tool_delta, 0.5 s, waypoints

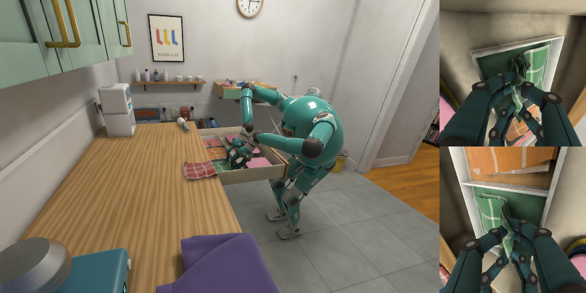R 87 635 1097, -44 85 -29, 79 52 31, 0, tips 0 -15 146, 12 0 147, -12 2 147. L 106 636 1022, -53 85 3, -84 -53 -11, 0, tips 0 11 145, 12 -3 147, -12 -4 147. Base. Camera 1433, 1 44 90, 100 -3 0

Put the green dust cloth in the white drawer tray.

R499505495499500500500t500521490i500485492m500483491 L499494494501500499500t500481491i500517491m500515493 B500500500
